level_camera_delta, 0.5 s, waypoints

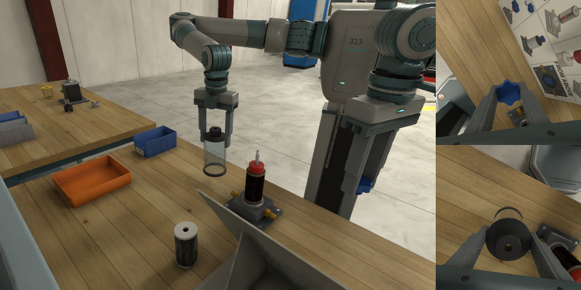R -1 369 745, 0 100 1, 90 0 -44, 76. L 268 276 387, 0 100 0, -90 0 -44, 40. Base. Camera 536, 1 46 89, 100 -2 0

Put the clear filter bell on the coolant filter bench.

R499550503499500500490 L500499500500500500490 B500500500
